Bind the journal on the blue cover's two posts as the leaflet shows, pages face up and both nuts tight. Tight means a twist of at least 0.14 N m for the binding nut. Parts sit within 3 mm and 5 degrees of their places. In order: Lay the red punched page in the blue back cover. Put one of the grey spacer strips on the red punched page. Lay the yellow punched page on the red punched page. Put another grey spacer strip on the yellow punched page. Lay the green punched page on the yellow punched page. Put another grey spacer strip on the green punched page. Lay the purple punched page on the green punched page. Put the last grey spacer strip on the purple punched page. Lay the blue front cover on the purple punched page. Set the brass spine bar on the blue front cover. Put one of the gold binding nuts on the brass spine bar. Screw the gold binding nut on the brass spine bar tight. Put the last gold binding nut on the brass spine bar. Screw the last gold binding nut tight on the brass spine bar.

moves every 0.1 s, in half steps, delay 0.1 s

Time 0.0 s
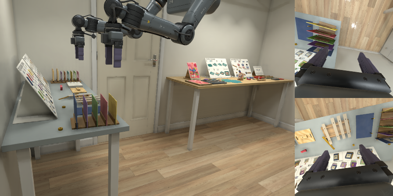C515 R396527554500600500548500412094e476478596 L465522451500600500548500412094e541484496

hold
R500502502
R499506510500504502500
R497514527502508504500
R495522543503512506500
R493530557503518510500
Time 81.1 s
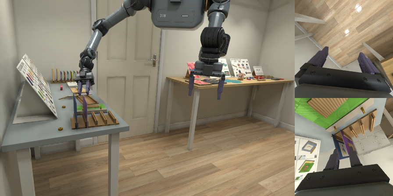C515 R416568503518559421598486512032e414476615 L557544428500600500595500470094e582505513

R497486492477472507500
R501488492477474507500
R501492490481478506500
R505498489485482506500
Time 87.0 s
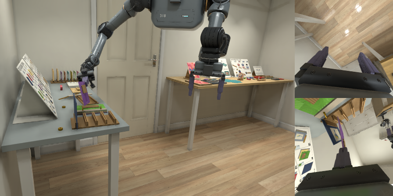C515 R417558513519521404595471513001e423481627 L557544428500600500595500470094e582506513

R513506525489524473500
R515506522491526475500
R517506520491526475500
R514508518491524473500
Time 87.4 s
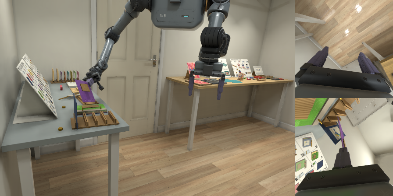C515 R421559518504511401589453498001e435489634 L557544428500600500595500470094e582506513

R514510516489524473500
R514510518489524475500
R517512520491524475500
R514512518491524475500
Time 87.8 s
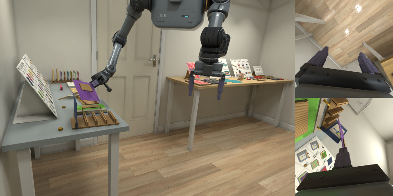C515 R424561523487504401576436487001e450495637 L557544428500600500595500470094e582506513

R514514516491524475500
R514516518491524475500
R514516518489524473500
R514516518489524473500
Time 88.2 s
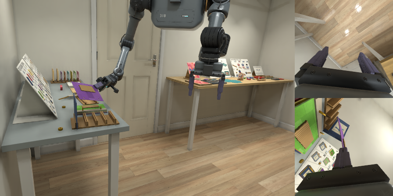C515 R427565527469501405559422480001e465501638 L557544429500600500595500470094e582506513

R516516518491524475500
R515520520491524475500
R511522521491524475500
R508522519491524473500
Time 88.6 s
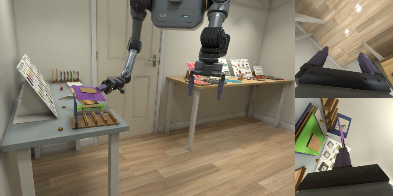C515 R430569531453502412538410477001e479504637 L557544428500600500595500470094e582506513

R508524517491526473500
R508526515491524475500
R508528513491522477500
R503528512492518481500
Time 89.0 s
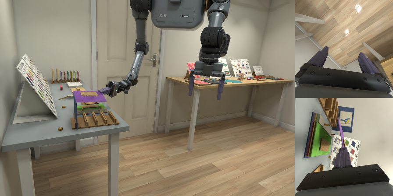C515 R432575534438507422516403479001e492506632 L557544428500600500595500470094e582506513

R501524510494514487500
R501516504
R500510502500502498500
hold
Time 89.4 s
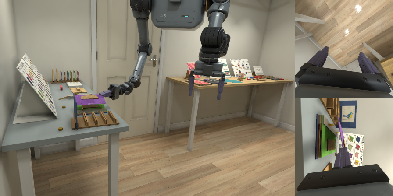C515 R432579536434509425508402481001e496508629 L557544428500600500595500470094e582506513

hold
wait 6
R498500500
hold
hold
